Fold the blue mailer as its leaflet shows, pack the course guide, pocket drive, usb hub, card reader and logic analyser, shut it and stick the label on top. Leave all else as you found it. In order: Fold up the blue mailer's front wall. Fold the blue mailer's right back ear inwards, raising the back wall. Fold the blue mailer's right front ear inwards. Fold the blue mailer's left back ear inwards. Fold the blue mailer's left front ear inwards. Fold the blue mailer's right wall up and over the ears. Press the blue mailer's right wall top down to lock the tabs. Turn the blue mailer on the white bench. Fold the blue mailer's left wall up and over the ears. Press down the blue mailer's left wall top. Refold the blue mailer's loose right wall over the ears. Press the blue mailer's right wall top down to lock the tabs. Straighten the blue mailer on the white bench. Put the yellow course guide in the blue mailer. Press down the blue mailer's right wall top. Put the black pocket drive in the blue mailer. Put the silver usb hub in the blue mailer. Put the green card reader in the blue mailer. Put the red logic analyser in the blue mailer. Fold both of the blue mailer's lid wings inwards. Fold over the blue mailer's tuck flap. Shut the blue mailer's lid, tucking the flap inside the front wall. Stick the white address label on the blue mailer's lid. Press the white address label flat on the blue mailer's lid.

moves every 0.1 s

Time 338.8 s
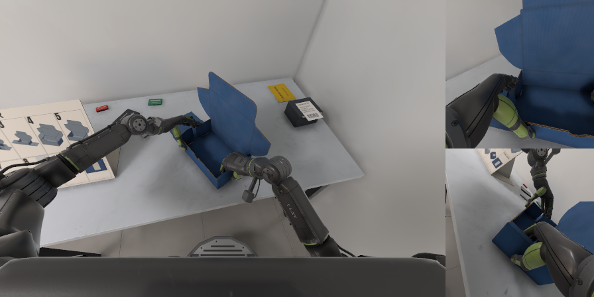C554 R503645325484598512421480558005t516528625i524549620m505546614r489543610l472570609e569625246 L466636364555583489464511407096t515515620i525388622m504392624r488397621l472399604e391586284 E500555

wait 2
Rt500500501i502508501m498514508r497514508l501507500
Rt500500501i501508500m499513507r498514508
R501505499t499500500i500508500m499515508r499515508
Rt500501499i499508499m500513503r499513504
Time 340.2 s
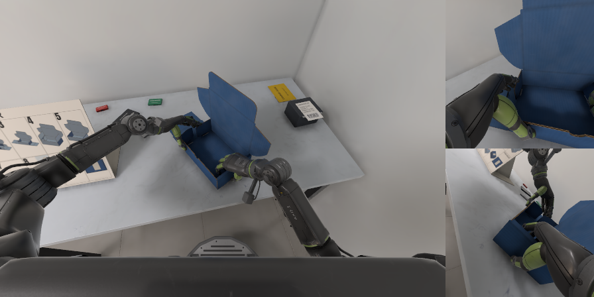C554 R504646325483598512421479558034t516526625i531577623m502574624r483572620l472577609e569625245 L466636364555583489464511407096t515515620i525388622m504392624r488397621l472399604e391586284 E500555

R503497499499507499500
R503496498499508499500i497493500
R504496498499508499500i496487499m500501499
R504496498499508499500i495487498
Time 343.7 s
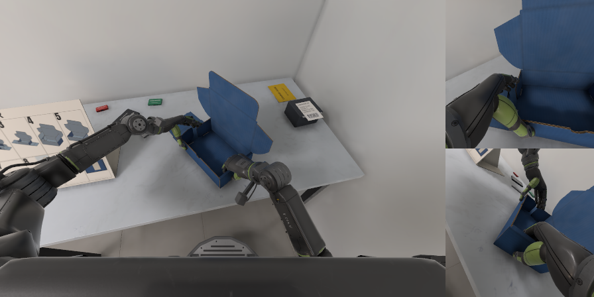C554 R506644323488599512433483572011t515537625i522565627m503561628r487560622l472570609e563627240 L466636364555583489465511407096t515513621i525389622m504393624r488397621l472399604e391586284 E500555

hold
Ri499490498
Rt500510497i499489497
Ri499488496m501494497
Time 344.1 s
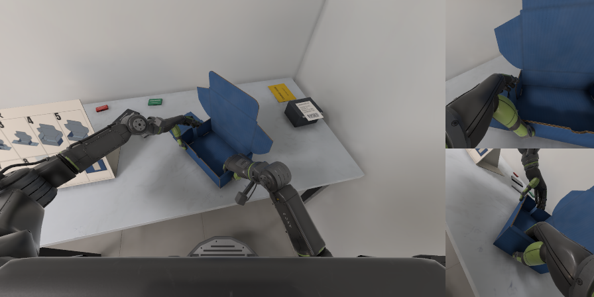C554 R506644323488599512433483572006t515536626i521557626m503557626r488556622l472570609e563627240 L466636364555583489465511407096t515513621i525389622m504393624r488397621l472399604e391586284 E500555

Rt500511497i499490497r500493497
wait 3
R501501499
R501503499e504500498
R502505499
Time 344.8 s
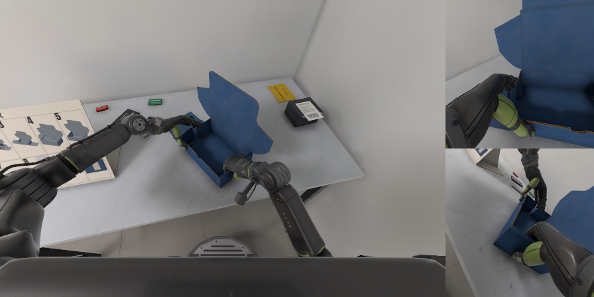C554 R506644324488598512433483572005t515536626i521556626m504556626r487556621l472570609e564627240 L466636364555583489465511407096t515513621i525389622m504393624r488397621l472399604e391586284 E500555

R502506499
R502508499
R502510499
R502511499
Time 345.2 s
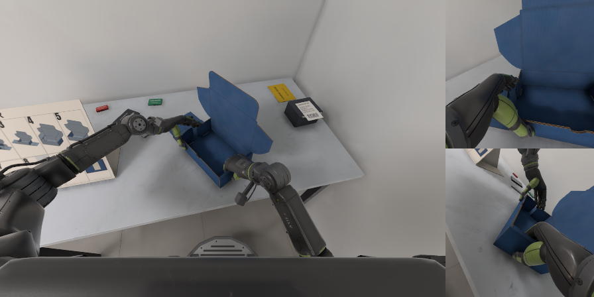C554 R505645324487598513433482572005t515536626i521555626m504556625r487555621l472570609e564627240 L466636364555583489465511407096t515513621i525389622m504393624r488397621l472399604e391586284 E500555

R502511499
R502511498
hold
hold
Lt501500500i496507503m500499500r499499500l500498499
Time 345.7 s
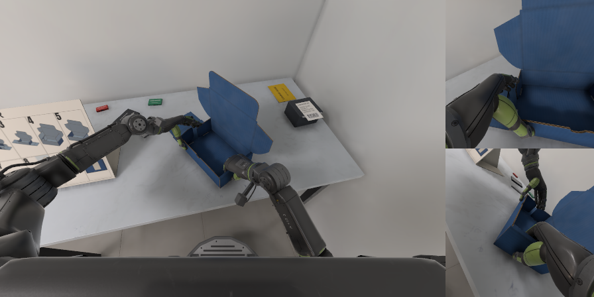C554 R505645324488598514433482572005t514536626i521555626m504555625r487555621l472570609e564627240 L466636364555583489465511407096t514513621i525389622m504393624r488397621l472399604e391586284 E500555

R502509498 L500502498t501505498i497500499m500494497r499492497l500493496
R502508498 L500489495498500501500t503511496i497493495m500488494r500484493l500486490e493490500
R502507498 L500475493500500501500t501512494i498490493m500488493r500485493l500489492
R502506498 L501468491503501501500i499492495r500490495
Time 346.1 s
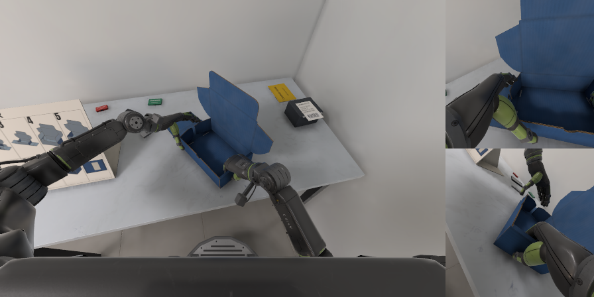C554 R506645323488598513433482572005t514535626i521555626m504555625r487555621l472570609e564627239 L466629362555583489465512407096t516524616i522381617m504381618r487382614l472386595e388583283 E500555

R502505498 L504472487505502502500t496503497l500496496
L507479484509504505500t499501499
L510486482511505507500
L512489482512506507500
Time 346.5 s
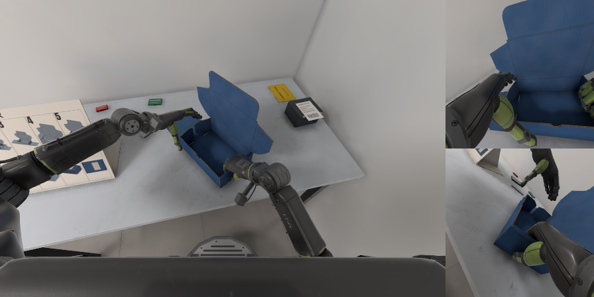C554 R506645323488598513433482572005t514535626i521555626m504555625r487555621l472570609e564627240 L468622355548588498458521412096t515526615i522380616m504379616r487379613l473385594e383579280 E500555

L512490481512506507500
L512490480512506508500
L511490482512505507500
L507492489508504504500
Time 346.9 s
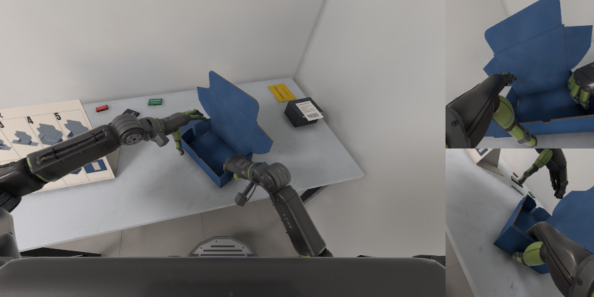C554 R506645324488598513433482572005t514535626i521555626m504555625r487555621l472570609e564627240 L472618348539591511449531420096t515526615i522380616m504379616r487379613l473385594e381579277 E500555

L503496496
hold
hold
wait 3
L502500500
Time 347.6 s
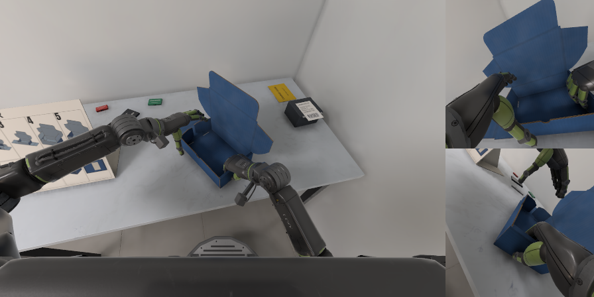C554 R506645324488598513433482572005t514535626i521555626m504555625r487555621l472570609e564627240 L472618348539592511448531421096t515526615i522380616m504379616r487379613l473385594e381578277 E500555

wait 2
L501499499
hold
Lt505498502i500499499
Lt532478506i501493495m500495500r500498499l499497498
